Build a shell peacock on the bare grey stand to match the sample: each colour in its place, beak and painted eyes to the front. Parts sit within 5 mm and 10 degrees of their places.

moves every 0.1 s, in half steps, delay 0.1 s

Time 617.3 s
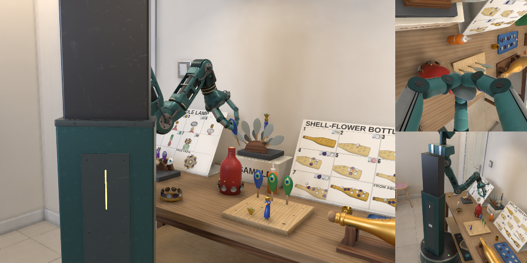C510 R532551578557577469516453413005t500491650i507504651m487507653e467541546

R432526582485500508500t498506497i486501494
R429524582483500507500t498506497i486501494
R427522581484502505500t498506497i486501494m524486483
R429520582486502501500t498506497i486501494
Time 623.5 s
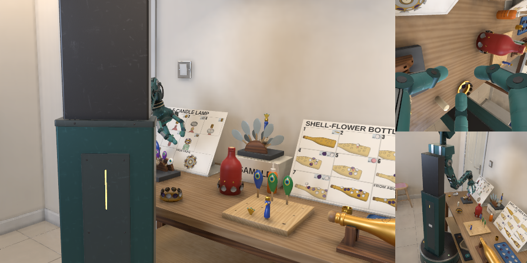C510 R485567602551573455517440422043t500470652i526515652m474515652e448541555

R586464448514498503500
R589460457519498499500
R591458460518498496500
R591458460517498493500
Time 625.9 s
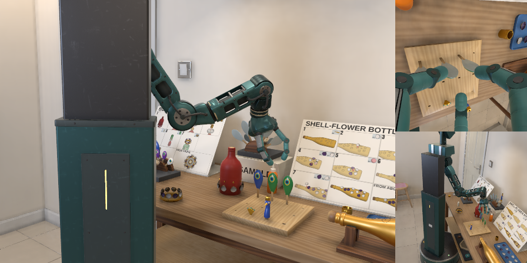C510 R565574528533591475533464413044t500470652i526515652m474515652e489536522

R502526496
R498512499
hold
hold
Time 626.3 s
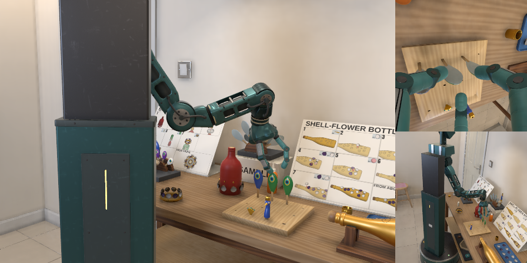C510 R565578527533591475534464413044t500470652i526515652m474515652e488536522

R500508500
R500520500
R500534500
R502544501502500501500
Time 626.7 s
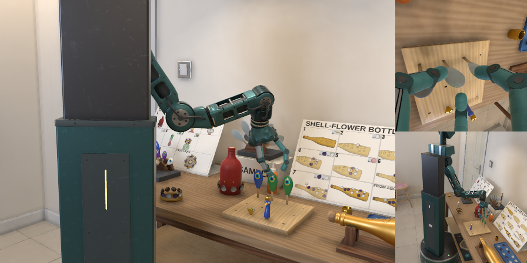C510 R565582527533591475534464413044t500470652i526515652m474515652e488537522

R499538502
R500524500500500500500
R500512500
hold
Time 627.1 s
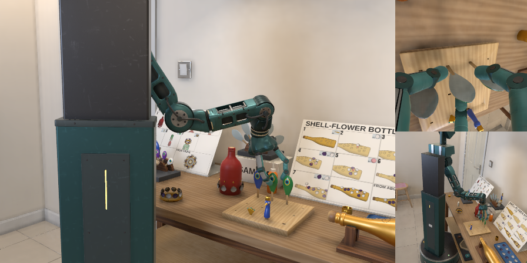C510 R565588528532591476534465413044t500470652i526515652m474515652e487537522

hold
Rt500502500i498499500m502499500
Rt500504500i496498500m504498500
Rt500504500m504498500
Rt500504500i496498500m504498500
Rt500504500i496498500m504498500
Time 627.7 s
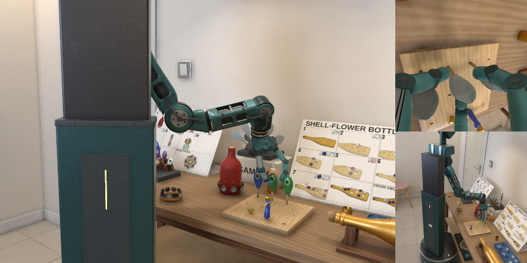C510 R565588528532591476534465413036t500474652i523513652m477513652e487537522

Rt500504500i496498500m504498500
Rt500504500i496498500m504497500
Rt500504500i496498500m504497500
Rt500504500i496498500m504497500
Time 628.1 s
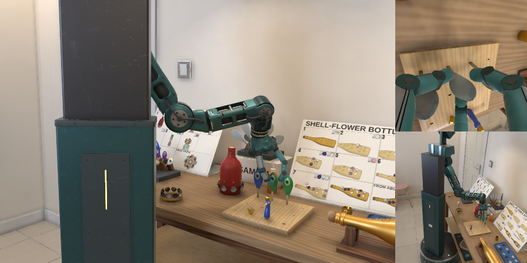C510 R565588528532591476534465413025t500479652i518511652m482510653e487537522

Rt500504500i496498500m505497500
Rt500504500i496498500m505497500
Rt500504500i496498500m505497500
Rt500504500i496497500m503499500
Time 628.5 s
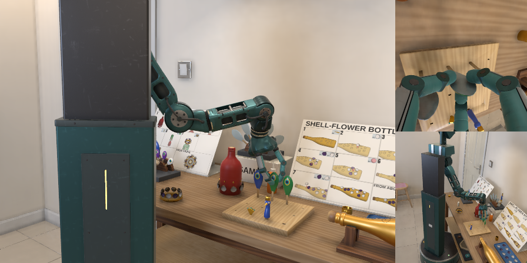C510 R565588528532591476534465413015t500484652i514508653m487508653e487537522

Rt500502499i496498498m505497497
Rt500507496i490494494m512493493
Rt500512493i484491489m519489488
Rt500513493i483490489m520488487
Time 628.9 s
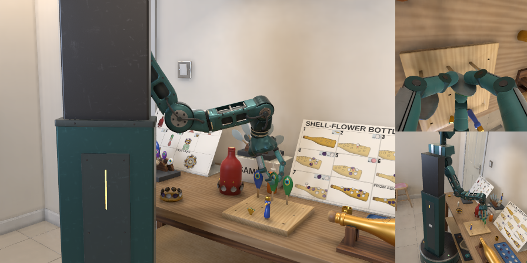C510 R565588528532591476534465413008t500488651i510506651m488507653e487537522

Rt500510495i486492491
Ri487493492
Ri487493492
Ri487494492
R500498500i487494492
R500488500i487494493
R499474502i487494493
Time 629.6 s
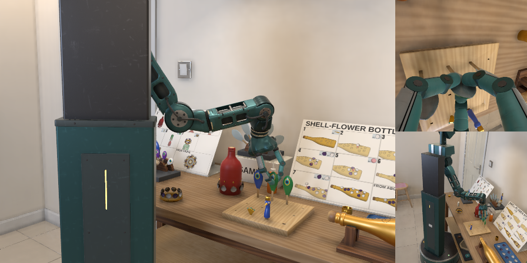C510 R565588527532591476534465413007t500490650i509505650m488507653e487537522

R496452503i487495493
R490434506i487495493
R486430513502502496500t499508496i487495493
R486434522502506492500t499508496i487496493m520488486
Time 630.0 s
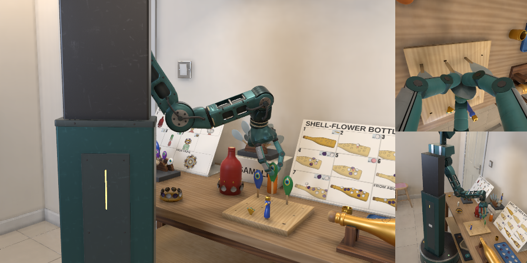C510 R564576529533591476533465413006t500490650i509505650m488507653e487537522

R489432533506508485500t499508496i487496493m520488486
R490428544509510478500t499508496i487496493m521487486
R478430559512510477500t499507496i487497493m521487486
R463432569515508481500t499507496i487497493m521487486
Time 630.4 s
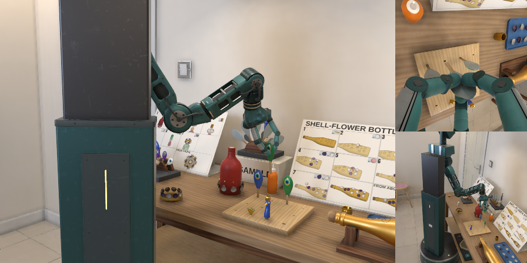C510 R561561537543587478523466409006t500490650i508505650m488507652e484539526

R452442574515506485500t499507496i487497493m521487486
R444452576515504490500t499507496i487498493m521487486
R435466576514502494500t499507496i487498493m521487486
R429476578513500498500t499507496i487498493m521487485
